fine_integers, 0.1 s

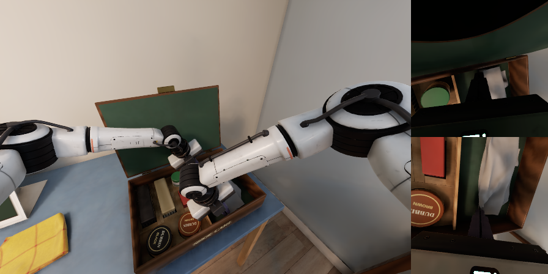R 410 -39 34, 23 -35 -91, 49 -76 42, 2. L 591 75 34, 30 -31 -90, 48 -77 42, 2. Base. Head 5 35. Camera 158 8 525, 82 7 -57, 9 -100 0
41009,-3934,3433,26097,7617,1739,217,59065,7547,3444,26254,7721,2861,248,0,0,0,880,6122

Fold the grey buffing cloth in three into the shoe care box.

40896,-3744,3436,26099,7616,1742,27,58896,7784,3442,26249,7717,2864,0,0,-2,-1,859,6120
